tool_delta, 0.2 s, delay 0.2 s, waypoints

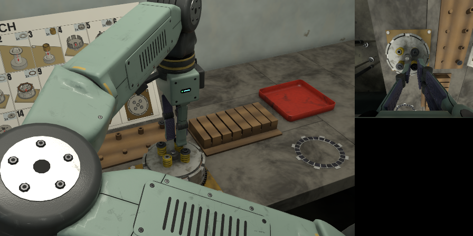R -8 422 556, 0 100 1, -35 -1 94, 16. Base. Camera 538, -1 57 82, 100 3 0

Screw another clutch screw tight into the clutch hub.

R500501502500500500484 B500500500
